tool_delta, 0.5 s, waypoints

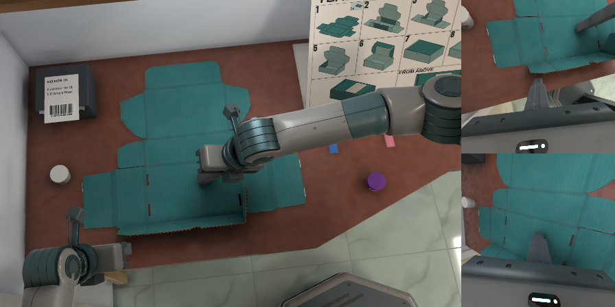R -60 1056 309, -43 90 -1, 89 43 14, 0. L -220 1035 146, 24 94 26, 96 -26 5, 0. Base. Camera 1072, 0 94 33, 100 0 0

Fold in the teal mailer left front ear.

R500504509499500500500 L502498502501500500500 B500500500
